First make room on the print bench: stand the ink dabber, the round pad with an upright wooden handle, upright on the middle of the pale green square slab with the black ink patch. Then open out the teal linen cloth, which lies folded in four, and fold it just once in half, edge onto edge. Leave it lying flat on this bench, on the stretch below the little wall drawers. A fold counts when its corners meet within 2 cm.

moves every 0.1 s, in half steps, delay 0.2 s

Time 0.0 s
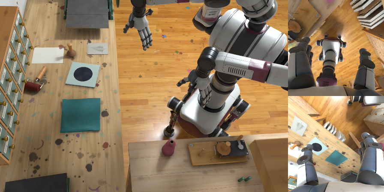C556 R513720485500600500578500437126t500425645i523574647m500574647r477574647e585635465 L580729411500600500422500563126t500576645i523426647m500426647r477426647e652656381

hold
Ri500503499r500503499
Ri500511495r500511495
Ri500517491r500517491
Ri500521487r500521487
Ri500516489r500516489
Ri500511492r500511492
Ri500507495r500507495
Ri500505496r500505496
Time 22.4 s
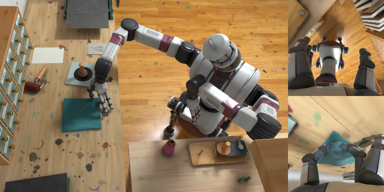C556 R463791434480595476578500437020t500478643i523599633m500516644r477599632e503740522 L580770411500600500422500562126t500576645i523426647m500426647r477426647e636702355

Rt500500501i500493504m500503503r500493505
Ri500498501m500503502
Rt500500501r500499500
Ri500503498m500502501
Ri500504498m500503501r500503498
Ri500505497m500501501r500504497
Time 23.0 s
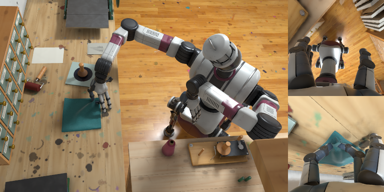C556 R463791434480595476578501437012t500483644i523589639m500513644r477590639e503740522 L580770411500600500422500563126t500576645i523426647m500426647r477426647e636702355

Rt500506498m500492497
Rt500513495i500503498m500482492r500499501
Rt500519492i500500499m500475487r500494504
Rt500516493i500498501m500480490r500493504
Rt500515493i500495503r500493504
Rt500515493i500493504m500480490r500493504
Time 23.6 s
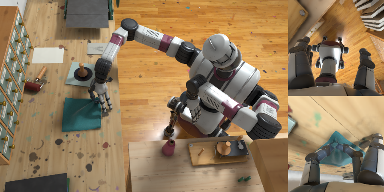C556 R463792434480595476578501437000t500488642i523594636m500506642r477593637e503740522 L580770411500600500422500562126t500576645i523426647m500426647r477426647e636702355

Rt500516493i500493504m500480489r500494503
Ri500493504r500493503
Ri500493504
R500490500t500517492i500493504m500479488r500497502
R500474500t500516493m500480490
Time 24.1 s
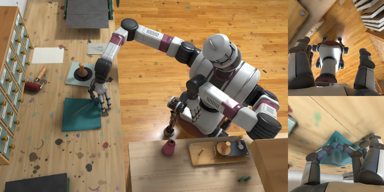C556 R463792434480595476578501437000t500489643i523585641m500506643r477581643e503740522 L580770411500600500422500562126t500576645i523426647m500426647r477426647e636702355

R500464500t500511495m500487494r500498501
R500466500m500486493
R500478500t500512495m500485493r500499500
Rt500513494m500484492
Rm500483492r500501500
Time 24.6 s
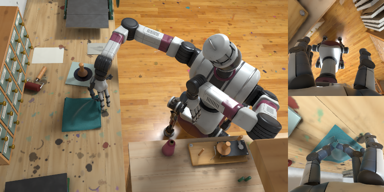C556 R463785434480595476578500437000t500489643i523579645m500506643r477577645e503739522 L580770411500600500422500562126t500576645i523426647m500426647r477426647e636702355

Rt500514494
Rm500482491
Rt500515493m500481490
hold
Rt500516492m500480489
Rm500479489
R514504504
R533510511m500478488
R546512517t500517492
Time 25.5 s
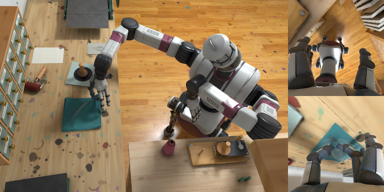C556 R463784434480595476578500437000t500489644i523579645m500506644r477578645e503739521 L580770411500600500422500563126t500576645i523426647m500426647r477426647e636702355

R547512521t500518491m500477487
R547512527
R546510533m500476487
R541506536
R537502540
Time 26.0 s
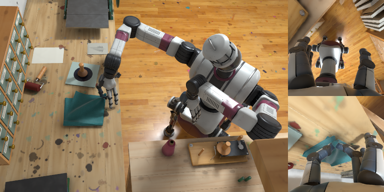C556 R474787439479595476578501437000t500489644i523578645m500506644r477578645e506741529 L580770411500600500422500563126t500576645i523426647m500426647r477426647e636702355

R532502541
R531502539t500519490
R521502525m500476486
R508500511
hold
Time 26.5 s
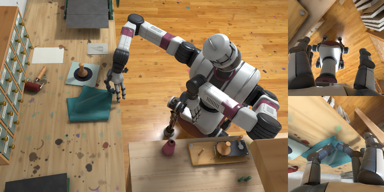C556 R484788449480595476578501437000t500489644i523578645m500506644r477578645e512745539 L580770411500600500422500562126t500576645i523426647m500426647r477426647e636702355

R500500500
hold
hold
R486482496504492501500
R471462490506482501500
R461446478508474499500
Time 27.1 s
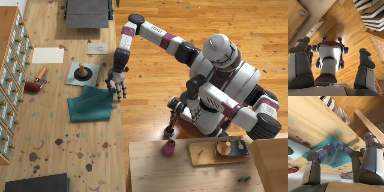C556 R484788450480595476578501438000t500489644i523578645m500506644r477578645e513746541 L580770411500600500422500562126t500576645i523426647m500426647r477426647e636702355

R456440467508470499500
R458436455510468501500
R462438446510468503500
R465444436510468501500e470464415
R468450427510468501500
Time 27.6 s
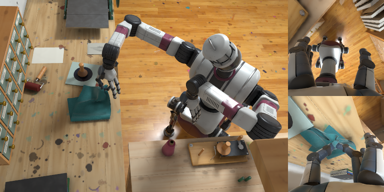C556 R474773442486597479591505460000t500489644i523578645m500506644r477578645e506739529 L580770411500600500422500563126t500576645i523426647m500426647r477426647e636702355

R476458418508468501500
R481462410508468503500
R487470407508468503500
R492478404510470503500
R498484403510470503500
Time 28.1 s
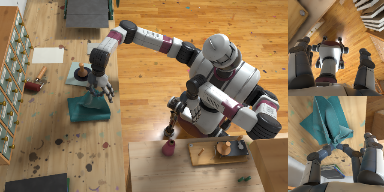C556 R467761421491598483599507489000t500489644i523578645m500506644r477578645e500729504 L580770411500600500422500562126t500576645i523426647m500426647r477426647e636702355

R504490402508470503500
R510498402508470503500
R514508403508470503500
R520516404508470503500
R524520406508470503500
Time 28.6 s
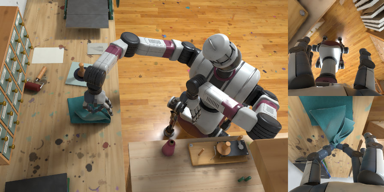C556 R468758396494599490598507518000t500489644i523578645m500506644r477578645e503722474 L580770411500600500422500562126t500576645i523426647m500426647r477426647e636702355

R529528411508470503500
R535536414508468501500
R540544423508468501500
R545548430508468503500
R545552440510468503500
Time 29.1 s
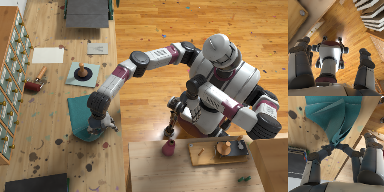C556 R476765372496600496589505546000t500489644i523578645m500506644r477578645e515724445 L580770411500600500422500563126t500576645i523426647m500426647r477426647e636702355

R548558450510468503500
R550562461508468501500
R548562475508470501500
R543554484508474501500
R531540493506480501500
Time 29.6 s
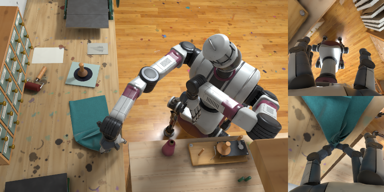C556 R489780359495600503572502570000t500489644i523578645m500506644r477578645e527732428 L579770411500600500422500563126t500576645i523426647m500426647r477426647e636702355

R516524498502488500500
R506508501
hold
hold
hold
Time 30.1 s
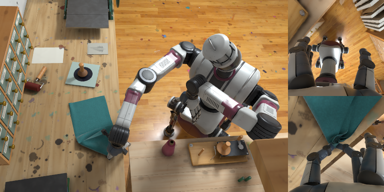C556 R494787358493600506563500578000t500489644i523578645m500506644r477578645e525735429 L580770411500600500422500562126t500576645i523426647m500426647r477426647e636702355

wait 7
Rt500516492i500502499m500479488r500502499
Rt500505497i500511494m500493496r500512494
Rt500493500i500518489m500509501r500520488
Rt500488501i500516490m500515503r500518488
Rt500487501i500512491m500517503r500514489
Rt500492501i500509493m500510502
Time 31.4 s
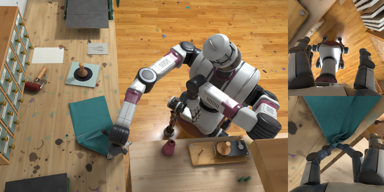C556 R494787358494600506563500578004t500487644i523591638m500509644r477592638e525735429 L580770411500600500422500563126t500576645i523426647m500426647r477426647e636702355

Rm500503501
hold
Rm500499500
hold
hold
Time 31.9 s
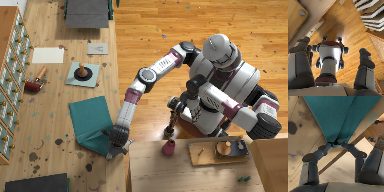C556 R494787358494600506563500578026t500477645i523602630m500521647r477602629e525735429 L580770411500600500422500562126t500576645i523426647m500426647r477426647e636702355

R502476498
R502454498
R499450506500492500500
R495464518500480502500
R488478527499460504500
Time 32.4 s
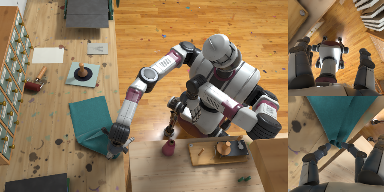C556 R495781358493600505562500578026t500477645i523602629m500521647r477602629e527733429 L580770411500600500422500563126t500576645i523426647m500426647r477426647e636702355

R487490532499444506500
R484494538499438508500
R481498544499436508500
R479498545499436506500
R479498545499436506500
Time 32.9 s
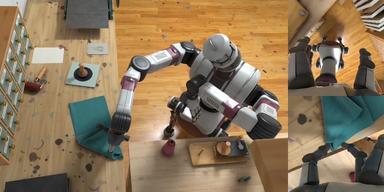C556 R491777366486599500523503597026t500477645i523602629m500521647r477602629e516728441 L580770411500600500422500562126t500576645i523426647m500426647r477426647e636702355

R481498546501436508500
R481500546501434508500
R479498545499434508500
R479498545499436506500
R479498543499440506500
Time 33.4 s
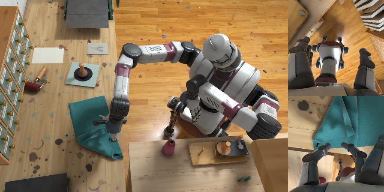C556 R486777378482598490464502593026t500477645i523602629m500521647r477602629e506727460 L580770411500600500422500563126t500576645i523426647m500426647r477426647e636702355

R482498538499444506500e484516556
R485500530501456504500
R491500521502472502500
R495502509500486502500
hold
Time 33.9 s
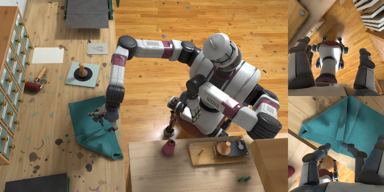C556 R482776387483597481426500567026t500477645i523602629m500521647r477602629e501730476 L580770411500600500422500563126t500576645i523426647m500426647r477426647e636702355

R500498500
hold
hold
hold
R496506497500492500500t500501500m500499500
R494512497500484498500
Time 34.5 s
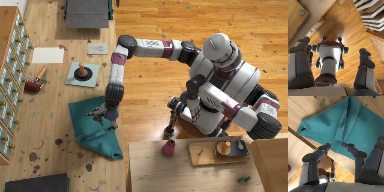C556 R481776388483597480422499563026t500477645i523602629m500521647r477602629e500730478 L580770411500600500422500563126t500576645i523426647m500426647r477426647e636702355

R491520495500476498500
R487522492500470498500
R487524490498466500500
R487524490498466500500
R489522492498470498500
